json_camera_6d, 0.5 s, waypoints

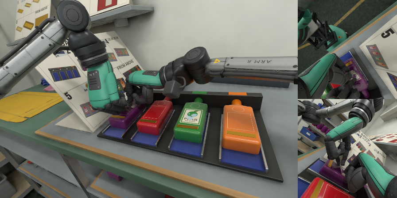R -54 12 426, -37 69 63, -82 -55 13, 0, tips 21 44 80, 17 48 125, 6 44 75, -10 40 67, -22 39 60. L -78 19 392, 43 37 83, 12 -93 35, 0, tips 15 -38 125, 17 -51 125, 6 -44 67, -10 -42 59, -22 -40 53. Base. Head 29 7. Camera 250, -18 -88 -44
{"right": {"position": [-0.054, 0.012, 0.426], "rotation": [-0.436, 0.471, -0.767, -0.822, -0.555, 0.127], "gripper": 0.000, "thumb": [0.021, 0.044, 0.080], "index": [0.017, 0.048, 0.125], "middle": [0.006, 0.044, 0.075], "ring": [-0.010, 0.040, 0.067], "little": [-0.022, 0.039, 0.060]}, "left": {"position": [-0.078, 0.019, 0.392], "rotation": [-0.896, 0.056, 0.440, 0.116, -0.928, 0.354], "gripper": 0.000, "thumb": [0.015, -0.038, 0.125], "index": [0.017, -0.051, 0.125], "middle": [0.006, -0.044, 0.067], "ring": [-0.010, -0.042, 0.059], "little": [-0.022, -0.040, 0.053]}, "base": [0.000, 0.000, 0.000], "head": [0.499, 0.122]}

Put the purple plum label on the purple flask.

{"right": {"position": [-0.053, 0.014, 0.430], "rotation": [-0.440, 0.473, -0.763, -0.822, -0.555, 0.129], "gripper": 0.000, "thumb": [0.021, 0.045, 0.081], "index": [0.017, 0.049, 0.124], "middle": [0.006, 0.043, 0.075], "ring": [-0.010, 0.040, 0.067], "little": [-0.022, 0.039, 0.060]}, "left": {"position": [-0.081, 0.019, 0.387], "rotation": [-0.900, 0.056, 0.433, 0.110, -0.931, 0.349], "gripper": 0.006, "thumb": [0.015, -0.032, 0.124], "index": [0.015, -0.064, 0.124], "middle": [0.006, -0.043, 0.071], "ring": [-0.010, -0.040, 0.062], "little": [-0.022, -0.040, 0.056]}, "base": [0.000, 0.000, 0.000], "head": [0.499, 0.122]}
